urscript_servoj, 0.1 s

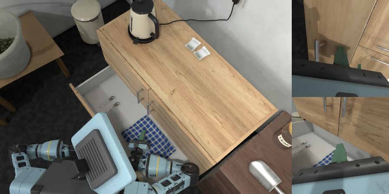R joints 100 54 -94 141 -25 -97 -104, 547 -227 241, 96 -14 -26, -6 -95 32, 0. L joints 90 44 -88 123 -13 -39 -22, 526 34 135, 64 -64 -42, 30 -30 91, 0. Torso joints 54. Camera 121 -319 1767, 39 7 -92, 12 -99 -2
servoj([1.7423, 0.9353, -1.6426, 2.4554, -0.4345, -1.6854, -1.8068]) # right
rq_move(255) # right
servoj([1.5721, 0.7721, -1.5321, 2.1463, -0.2257, -0.6737, -0.3826]) # left
rq_move(255) # left
set_torso([0.054])

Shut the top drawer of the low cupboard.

servoj([1.7431, 0.9370, -1.6416, 2.4553, -0.4326, -1.6826, -1.8059]) # right
rq_move(254) # right
servoj([1.6433, 0.6578, -1.5440, 2.0292, -0.1626, -0.6681, -0.3888]) # left
rq_move(254) # left
